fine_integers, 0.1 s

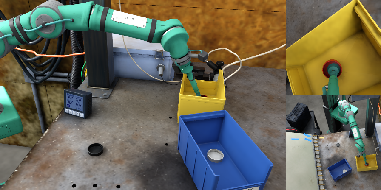R 771 -488 934, 43 -16 -89, -85 -41 -34, 0. Camera 90 -1052 1473, 50 70 -51, 82 -58 1
77129,-48787,93378,-24437,16437,-6948,0

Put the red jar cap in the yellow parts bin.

77376,-48982,91973,-24456,16400,-6710,4000
